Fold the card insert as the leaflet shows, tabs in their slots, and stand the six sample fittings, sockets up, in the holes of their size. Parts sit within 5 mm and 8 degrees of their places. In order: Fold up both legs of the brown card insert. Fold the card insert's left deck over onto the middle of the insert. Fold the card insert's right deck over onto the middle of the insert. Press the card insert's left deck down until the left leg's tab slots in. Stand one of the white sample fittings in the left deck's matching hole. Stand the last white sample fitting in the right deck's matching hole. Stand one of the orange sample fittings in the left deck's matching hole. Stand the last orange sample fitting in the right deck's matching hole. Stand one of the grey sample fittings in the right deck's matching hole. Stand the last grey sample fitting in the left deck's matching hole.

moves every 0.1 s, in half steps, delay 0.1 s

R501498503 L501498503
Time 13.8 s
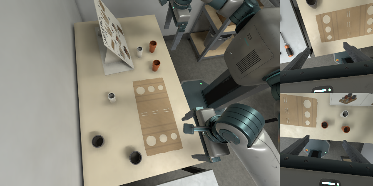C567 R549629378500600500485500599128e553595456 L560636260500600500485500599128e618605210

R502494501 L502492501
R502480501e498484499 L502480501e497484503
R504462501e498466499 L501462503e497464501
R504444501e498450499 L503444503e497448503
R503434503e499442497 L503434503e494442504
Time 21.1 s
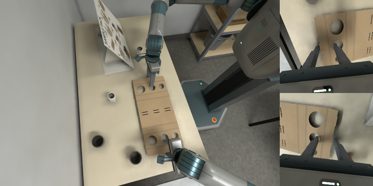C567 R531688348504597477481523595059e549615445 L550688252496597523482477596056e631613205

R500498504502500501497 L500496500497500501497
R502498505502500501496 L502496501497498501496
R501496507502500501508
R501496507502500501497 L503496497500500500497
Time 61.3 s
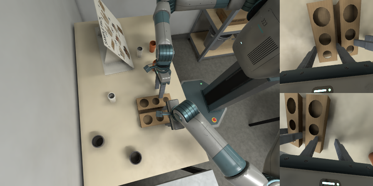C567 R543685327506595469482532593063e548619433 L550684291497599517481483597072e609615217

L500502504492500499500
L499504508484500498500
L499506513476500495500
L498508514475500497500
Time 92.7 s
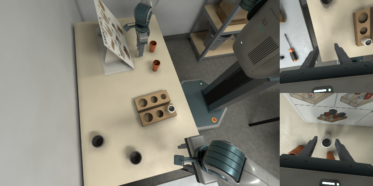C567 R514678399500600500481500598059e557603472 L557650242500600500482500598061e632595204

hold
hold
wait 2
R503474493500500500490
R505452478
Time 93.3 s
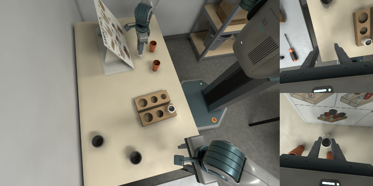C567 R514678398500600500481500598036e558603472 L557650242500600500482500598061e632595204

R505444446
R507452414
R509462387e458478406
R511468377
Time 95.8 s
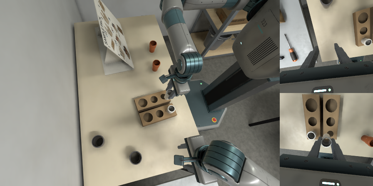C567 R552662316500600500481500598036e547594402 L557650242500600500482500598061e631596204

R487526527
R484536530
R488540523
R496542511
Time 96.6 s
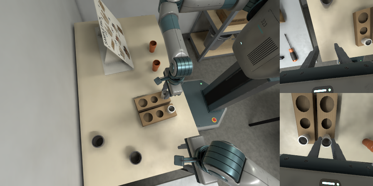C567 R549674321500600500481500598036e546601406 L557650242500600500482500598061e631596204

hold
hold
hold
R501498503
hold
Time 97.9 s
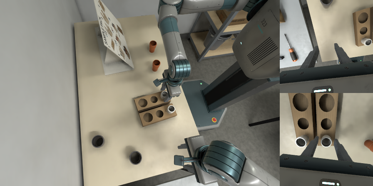C567 R549678321500600500481500598074e546603406 L557650242500600500482500598061e631596204

R496444557500494500500
R493452592500492500500
R487468622500492500500
R479474636500490500500
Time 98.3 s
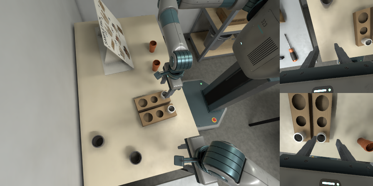C567 R548669331500600500478500597076e545598419 L557650242500600500482500598061e631596204

R479478638501490498500
R479478638501490498500
R480480634501492498500
R479480627503492499500
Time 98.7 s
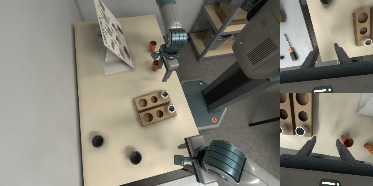C567 R544666351500600499473501596076e546597436 L557650242500600500482500598061e631596204

R482484609e525484599
R486486587502496501500e522486574
R493492555
R498496527500498500500
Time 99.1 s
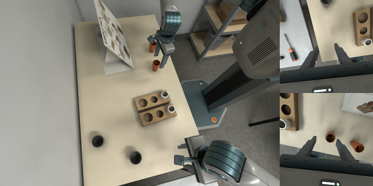C567 R541663371500600500469500595076e551594457 L557650242500600500482500598061e632596204

hold
R501498503
hold
hold
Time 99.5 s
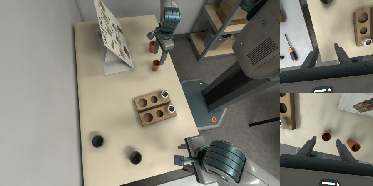C567 R540663373500600500468500595076e551594458 L557650242500600500482500598061e632596204

R501518503
R500540500
R500560500
R500568500500500500500
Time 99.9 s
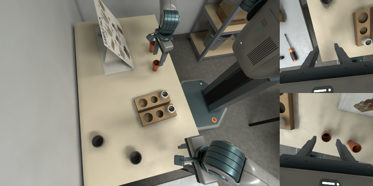C567 R540667373500600500468500595076e551596458 L557650242500600500482500598061e631596204

R501562503
R501552503
R502532501
hold
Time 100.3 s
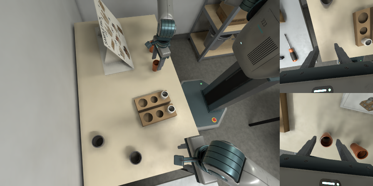C567 R540677373500600500468500595076e551602457 L557650242500600500482500598061e631596204

hold
hold
R501498503500500500461
hold
hold
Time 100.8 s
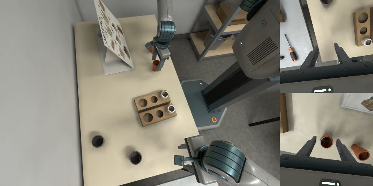C567 R540679373500600500468500595076e551604457 L557650242500600500482500598061e632596204

hold
hold
hold
R500474496
R494454483500500500490
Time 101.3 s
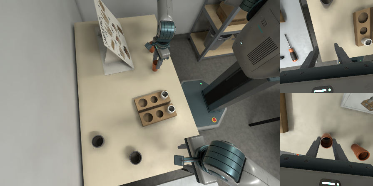C567 R540678373500600500468500595044e551604457 L557650242500600500482500598061e632596204

R480444453
R469450423
R459460399
R455468387
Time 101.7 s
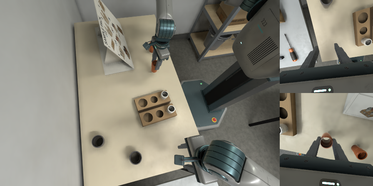C567 R536670364501600500468500595044e549600450 L557650242500600500482500598061e631596204

R458470380
R466470376
R477472374
R489476373e501480369
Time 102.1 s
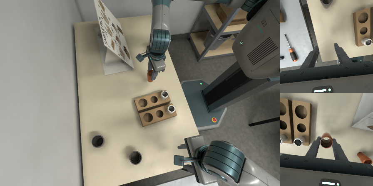C567 R529665341501600501468500595044e545596424 L557650242500600500482500598061e631596204

R505480370e508484367
R520484370
R538488373
R549490378
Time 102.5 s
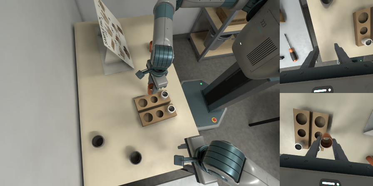C567 R530663322501600501468499595044e546594407 L557650242501600500482500598061e631596204

R555494386
R553496394
R546498413
R533500434
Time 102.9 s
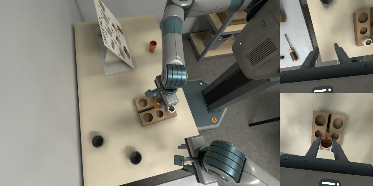C567 R539662302501600501468499595044e551594388 L557650242500600500482500598061e631596204

R520500461
hold
hold
hold
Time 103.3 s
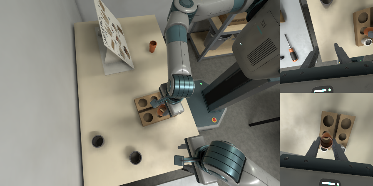C567 R542662295500600500468500595044e554594379 L557650242500600500482500598061e631596204

hold
hold
R504514501
R504532501
R503542503
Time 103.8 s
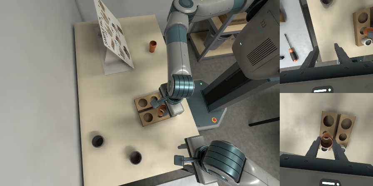C567 R542663295500600500468500595044e554594379 L557650242500600500482500598061e631596204

R501542503
R502542501
R503544503
R503546503
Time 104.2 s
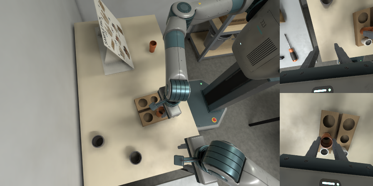C567 R542672295500600500468500595044e554600379 L557650242500600500482500598061e631596204

R501540503
R501526503
hold
hold
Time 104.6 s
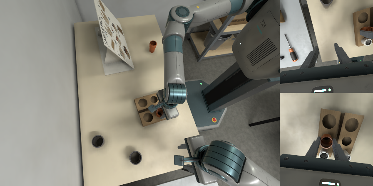C567 R542678295500600500468500595044e554603379 L557650242500600500482500598061e631596204

hold
hold
R501498503500500500518
R499494502
R500472504
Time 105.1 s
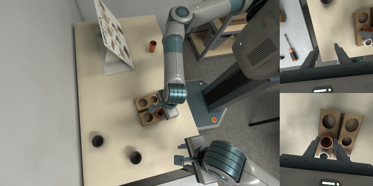C567 R542678295500600500468500595062e554603379 L557650242500600500482500598061e631596204

R500446511500500500514
R499432540
R499436573
R496456606
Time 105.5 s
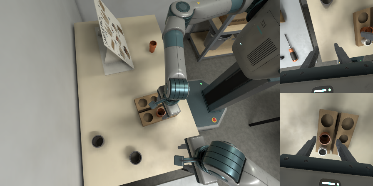C567 R542670298500600500469500595076e553599381 L557650242500600500482500598061e631596204

R496476623500500500500
R498490633
R501494636
R500496638
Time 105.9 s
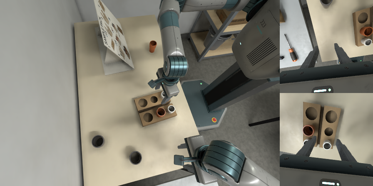C567 R540666318499600500468500595076e547596401 L557650242500600500482500598061e631596204

R498496637
R497494637
R497492637
R496492639
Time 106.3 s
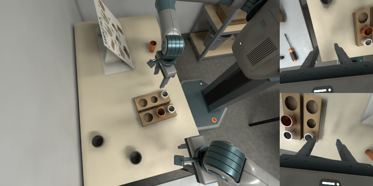C567 R540665344499600500468500595076e545595429 L557650242500600500482500598061e631596204

R496492639
R496494639
R496496639
R496498639e539496623
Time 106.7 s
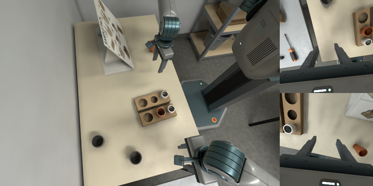C567 R539664364500600500468500595076e548595446 L557650242500600500482500598061e631596204

R496498639
R495496636
R495494634
R494494631
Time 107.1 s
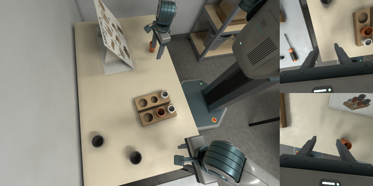C567 R537664387500600500468500595076e555595468 L557650242500600500482500598061e631596204

R496496628
R497498609
R499498584
R501498550
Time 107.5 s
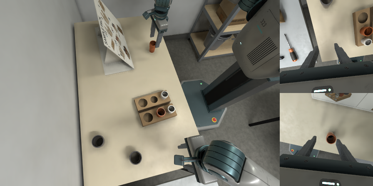C567 R536663407500600500468500595076e566596485 L557650242500600500482500598061e631596204

R501498524
hold
hold
R502498501
hold
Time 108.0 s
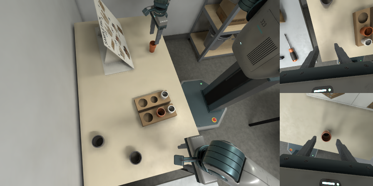C567 R536663411500600500468500595076e569596490 L557650242500600500482500598061e631596204

hold
hold
R503498499
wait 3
R502518501e497504497
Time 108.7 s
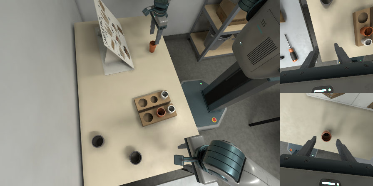C567 R536663411500600500468500595076e569596490 L557650242500600500482500598061e631596204

R502540501e498514499
R502562501e498524499
R502568501
R502562501
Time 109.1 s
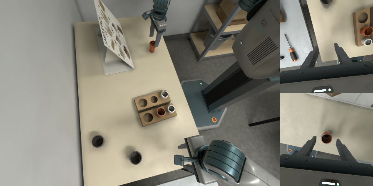C567 R536670411500600500468500595076e569597489 L557650242500600500482500598061e631596204

R502550501
R502532501
hold
hold
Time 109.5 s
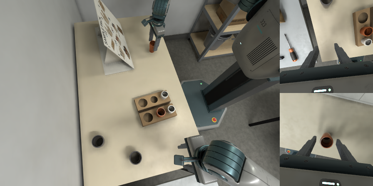C567 R536678411500600500468500595076e569602489 L557650242500600500482500598061e631596204

hold
R502498501499500502461
hold
hold
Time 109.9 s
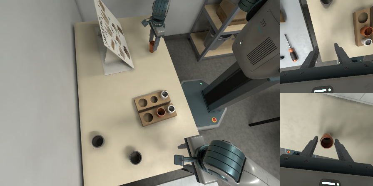C567 R536679411500600500468500595044e569602489 L557650242500600500482500598061e631596204

hold
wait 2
R501472492498500499490
R503448477
R501440440
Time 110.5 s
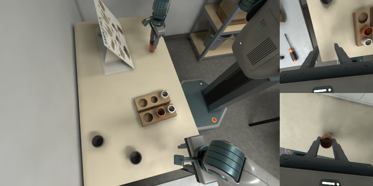C567 R536677410500600500469500595044e569602489 L557650242500600500482500598061e631596204

R503452402
R502464373
R502470363e429480376
R501472364e436482375
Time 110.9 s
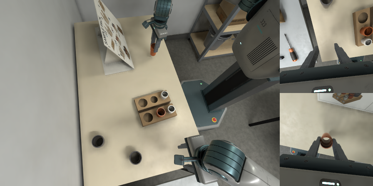C567 R536668391500600500468500595044e558598473 L557650242501600500482500598061e631596204

R499470368
R501470369
R502468367
R501468364
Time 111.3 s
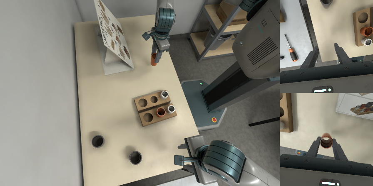C567 R536664371500600500469500595044e551595458 L557650242500600500482500598061e631596204

R501468364
R501470364
R499472364499500502500
R497470363
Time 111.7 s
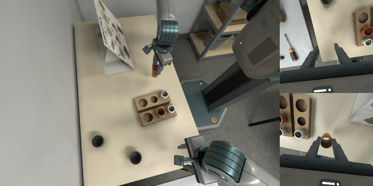C567 R536659345501600500469500595044e545592430 L557650242500600500482500598061e631596204

R496470365
R498480372
R502500384
R503526417
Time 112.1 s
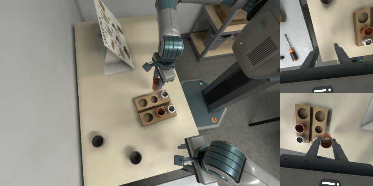C567 R535655325500600500469500595044e546590412 L557650242500600500482500598061e631596204

R502544451e508522449
R501538481
R500520496
hold
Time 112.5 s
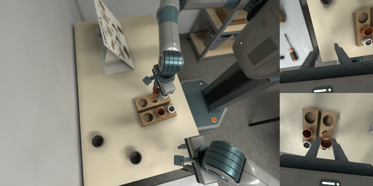C567 R535661316500600500469500595044e547593401 L557650242500600500482500598061e631595204

hold
hold
hold
R501516503
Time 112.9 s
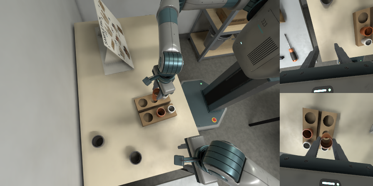C567 R535662316500600500469500595044e547593401 L557650242500600500482500598061e631595204

R499534502
R499544502
R497544501
R497544501
